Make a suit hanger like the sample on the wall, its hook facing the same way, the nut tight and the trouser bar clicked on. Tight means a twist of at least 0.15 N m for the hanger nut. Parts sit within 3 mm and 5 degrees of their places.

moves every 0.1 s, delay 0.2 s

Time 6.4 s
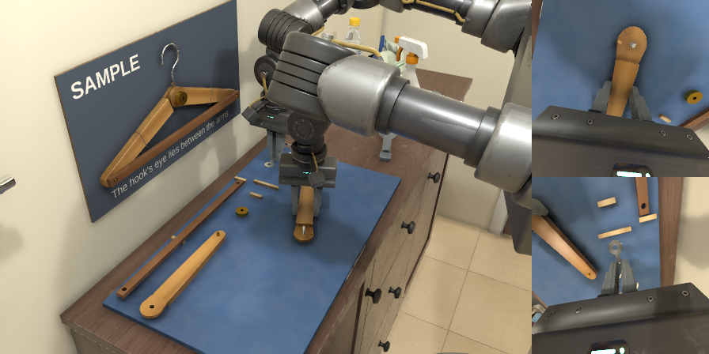C535 R505656494500600500412500548007e551564528 L520667456500600500401500512032e515568402

hold
hold
L500500500500500500523
hold
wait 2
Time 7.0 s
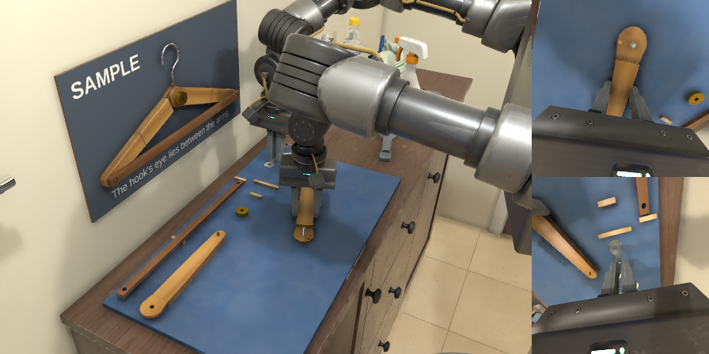C535 R505656494500600500412500548007e551564528 L520667456500600500401500512042e515568402

hold
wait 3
L500494500
L500483500
L494474495500501500500
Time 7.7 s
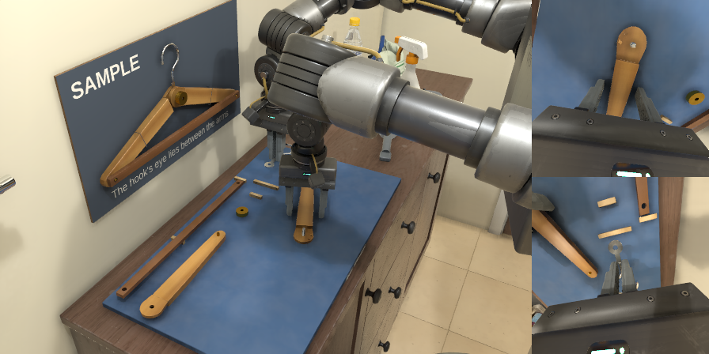C535 R505656494500600500412500548007e551564528 L520667456500600500401500512055e515568402

L484473485500503500500
L470479473500505500500e491480472
L459489464500507499500e488485466
R502501493500505500500 L451496458500508500500
